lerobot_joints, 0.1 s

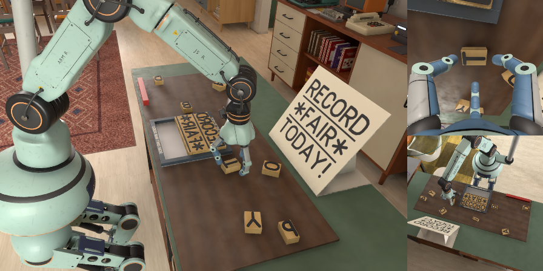R joints 22 25 94 6 51 -3, 465 -193 851, 0 0 -100, 93 -38 0, 71, tips 0 -44 146, 38 22 146, -38 22 147. Torso joints 165. Base. Camera 192 -799 1435, 23 77 -60, 96 -28 0
{"j1.pos": 22.1, "j2.pos": 25.3, "j3.pos": 94.0, "j4.pos": 5.6, "j5.pos": 50.6, "j6.pos": -3.0, "grip.pos": 50, "thumb_x.pos": 0.0, "thumb_y.pos": -43.8, "thumb_z.pos": 146.5, "index_x.pos": 37.8, "index_y.pos": 22.1, "index_z.pos": 146.2, "middle_x.pos": -37.7, "middle_y.pos": 21.9, "middle_z.pos": 146.6, "t1.pos": 164.8, "forward.pos": 0.0, "left.pos": 0.0, "turn_left.pos": 0.0}

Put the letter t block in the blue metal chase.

{"j1.pos": 22.1, "j2.pos": 26.4, "j3.pos": 94.7, "j4.pos": 5.7, "j5.pos": 48.6, "j6.pos": -3.3, "grip.pos": 44, "thumb_x.pos": 0.0, "thumb_y.pos": -39.3, "thumb_z.pos": 146.5, "index_x.pos": 33.3, "index_y.pos": 19.6, "index_z.pos": 146.2, "middle_x.pos": -33.2, "middle_y.pos": 19.4, "middle_z.pos": 146.5, "t1.pos": 164.8, "forward.pos": -0.1, "left.pos": 0.1, "turn_left.pos": 0.0}
